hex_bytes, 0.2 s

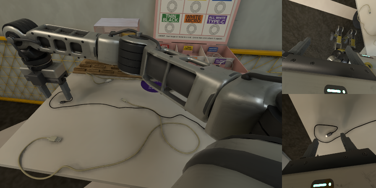R -295 324 353, 0 100 0, 99 0 -13, 70. L -377 -48 -146, 0 100 0, 77 0 64, 110. Base. Head -40 42. Camera 364, 0 67 74, 100 0 0

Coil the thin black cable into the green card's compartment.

7F57FB8007FD7FE2BE5E0800800800800800800000800800800800800
